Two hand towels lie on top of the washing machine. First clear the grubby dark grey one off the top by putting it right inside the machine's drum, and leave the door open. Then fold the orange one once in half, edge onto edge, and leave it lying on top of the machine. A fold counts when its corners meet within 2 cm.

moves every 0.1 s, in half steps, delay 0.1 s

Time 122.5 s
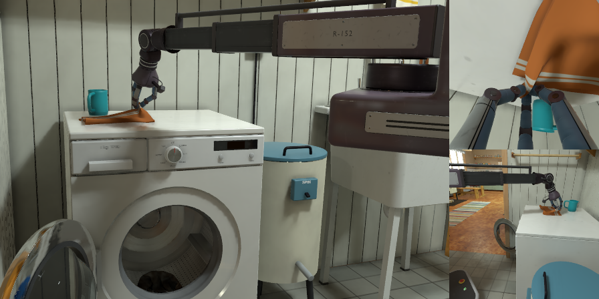C511 R423540649475588540406487470005t500495644i506512648m492510649e456486607

hold
hold
Rt500490500i504494499m498496498
Rt500487502
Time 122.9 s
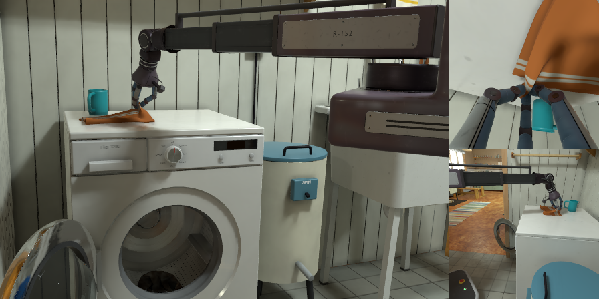C511 R423540649475588541406487470005t500495644i506512648m492510649e456486607

Rt500486503
Rt500483504
Rt500483503i501499500
Rt500484501
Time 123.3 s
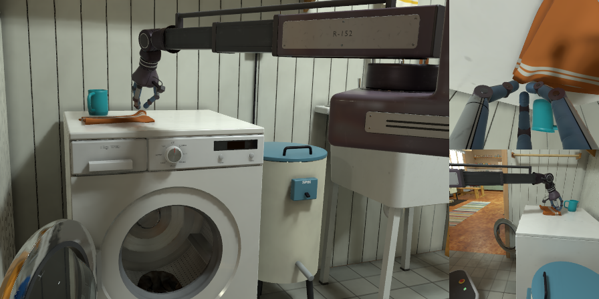C511 R423540649475588541406487470014t500479647i510506647m490506647e456486607

Rt500484500
Rt500484499
Rt500483499
hold
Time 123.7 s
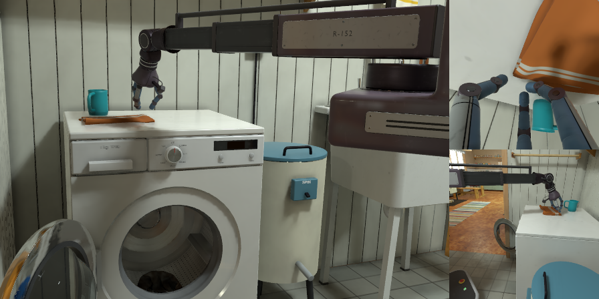C511 R423540649475588541406487470030t500455648i510506647m490506647e456486607

hold
hold
hold
R503492499505498508500
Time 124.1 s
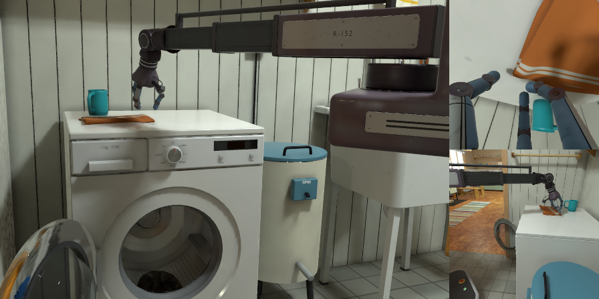C511 R423540649475588541406487470035t500446647i510506647m490506647e456486607

R506484502506496516500
R515474502508494531500
R522464502507492540500
R528458504503490547500
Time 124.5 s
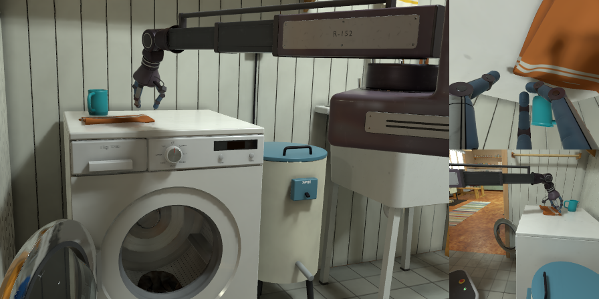C511 R423538649466584543408480467036t500446647i510506647m490506647e464486605

R532454502498488551500
R537456502489486550500
R540456500483484549500
R544458495478482545500
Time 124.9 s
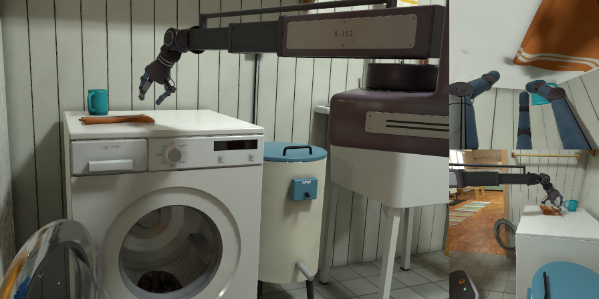C511 R427532650446574540417459463036t500446647i510506647m490506647e476486606

R548458488476482542500
R553460480471480538500
R557462474466480535500
R563462469463478531500
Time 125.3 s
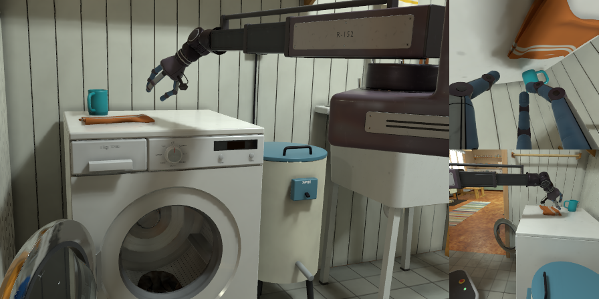C511 R435525647425562523434435463036t500446647i510506647m490506647e497486613

R565464465461478527500
R568466460459476524500
R569470459458476518500
R562474462461478513500
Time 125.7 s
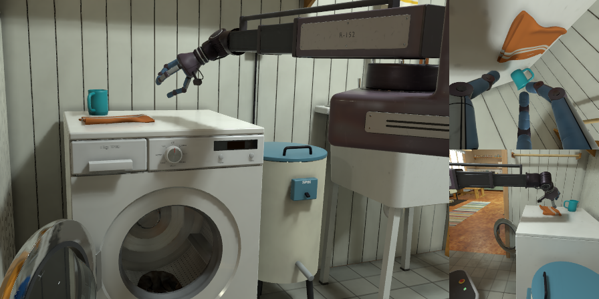C511 R445519641415553501449419472036t500446647i510506647m490506647e510486619

R553480470467482507500
R533486478478488505500
hold
R505498496
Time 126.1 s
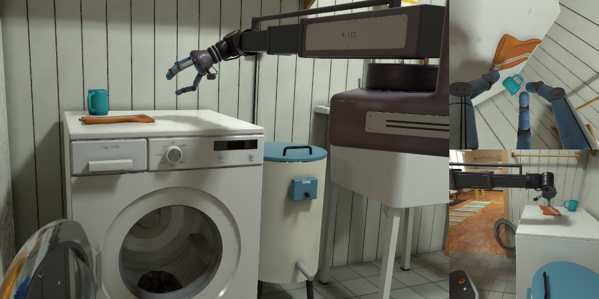C511 R452516636414548486455413481036t500446647i510506647m490506647e516486622

hold
R500500500500498500500
hold
R500500500
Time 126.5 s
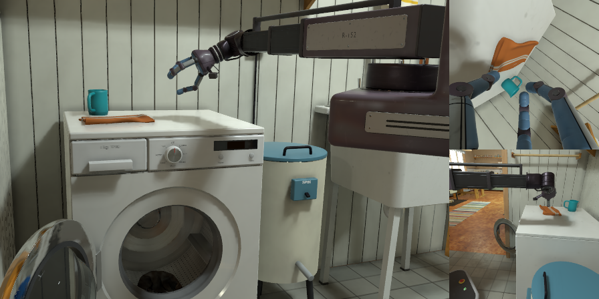C511 R453516635414548483455412482036t500446647i510506647m490506647e516486623

hold
hold
hold
hold
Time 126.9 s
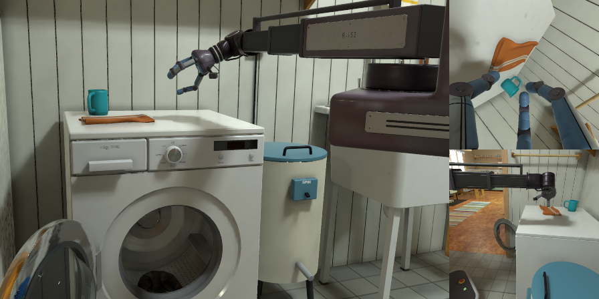C511 R453516635414548483455412482036t500446647i510506647m490506647e516486623

hold
hold
hold
hold
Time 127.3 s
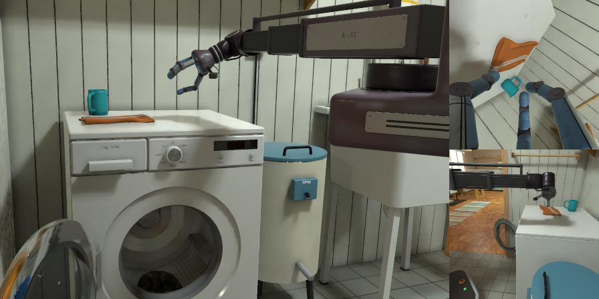C511 R453516635414548483455412482036t500446647i510506647m490506647e516486623

hold
hold
hold
hold
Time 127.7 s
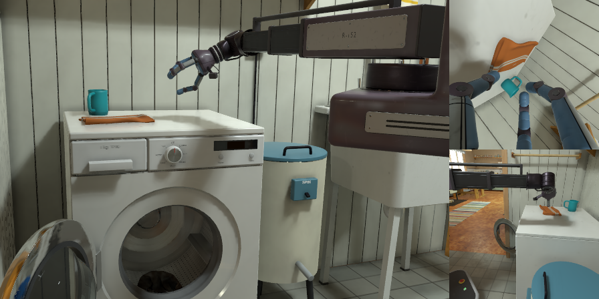C511 R453516635414548483455412482036t500446647i510506647m490506647e516486623

hold
hold
hold
hold
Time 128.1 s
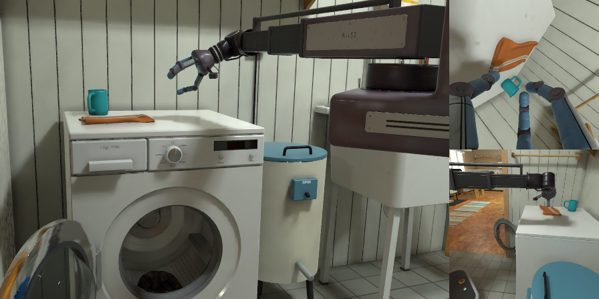C511 R453516635414548483455412482036t500446647i510506647m490506647e516486623

done
